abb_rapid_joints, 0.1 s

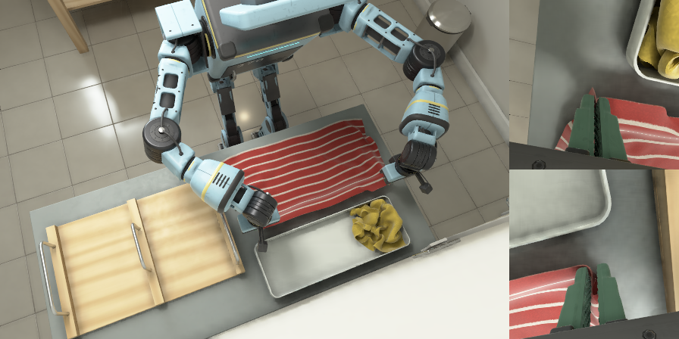R joints 124 30 -101 72 -81 84 -138, 615 -212 54, 0 1 -100, -2 -100 -1, 9. L joints 118 32 -92 70 93 -89 37, 621 240 53, 0 -1 -100, 0 -100 1, 3. Torso joints 410. Base. Camera 829 -350 1205, -32 16 -94, 35 94 4
T_ROB_R: MoveAbsJ [123.6,30.0,-101.2,71.8,-81.0,84.4,-137.9], vmax, fine, tool0;
T_ROB_R: g_MoveTo 8.8;
T_ROB_L: MoveAbsJ [118.5,32.4,-92.4,69.8,92.9,-89.2,37.3], vmax, fine, tool0;
T_ROB_L: g_MoveTo 3.2;
Set_torso [410.4];
Set_base [0.0,0.0,0.0];

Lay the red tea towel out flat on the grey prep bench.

T_ROB_R: MoveAbsJ [122.7,28.9,-101.5,70.7,-81.7,83.8,-138.2], vmax, fine, tool0;
T_ROB_R: g_MoveTo 4.4;
T_ROB_L: MoveAbsJ [117.7,31.4,-92.7,68.7,92.0,-88.8,37.3], vmax, fine, tool0;
T_ROB_L: g_MoveTo 5.4;
Set_base [-0.1,0.0,0.0];
